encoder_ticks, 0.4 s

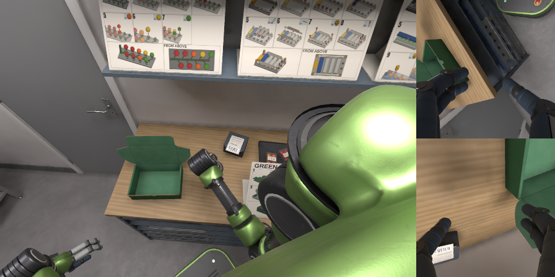R joints -1 -14 120 -30 -106 -46, 434 -270 1042, 48 -2 -88, 61 73 32, 104, tips 0 -61 146, 12 60 147, -12 60 147. L joints 19 -10 116 -4 -100 -103, 404 255 1035, 14 -56 -82, -5 82 -57, 50, tips 0 34 145, 12 -33 146, -12 -33 146. Torso joints 835. Base. Head -36 53. Camera 92 -43 1832, 49 -35 -80, -58 -81 0
2034,1894,3408,1707,845,1526,104,0,-61,146,12,60,147,-12,60,147,2265,1936,3365,2004,909,879,50,0,34,145,12,-33,146,-12,-33,146,835,0,0,2048,1642,2651

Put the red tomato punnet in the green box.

2075,1927,3385,1690,827,1490,104,0,-61,145,12,60,147,-12,60,147,2265,1937,3364,2004,909,880,50,0,34,145,12,-33,146,-12,-33,146,835,0,0,2048,1639,2651
